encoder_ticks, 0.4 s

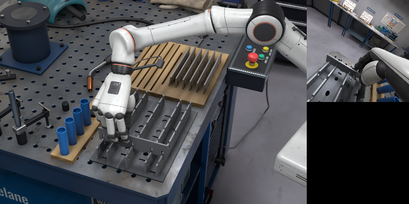R joints -28 47 64 17 87 -119, 576 444 90, -11 2 -99, -32 94 5, 0, tips 21 56 176, 33 76 178, 8 76 177, -14 61 79, -31 59 72. Torso joints 542. Base. Camera -189 1246 1129, 49 -60 -63, -78 -63 0
1732,2582,2772,2247,3035,692,0,21,56,176,33,76,178,8,76,177,-14,61,79,-31,59,72,542,0,0,2048

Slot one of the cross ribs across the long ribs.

1733,2595,2784,2261,3013,683,1,22,84,164,30,63,172,7,61,170,-14,62,79,-30,59,73,542,0,0,2048
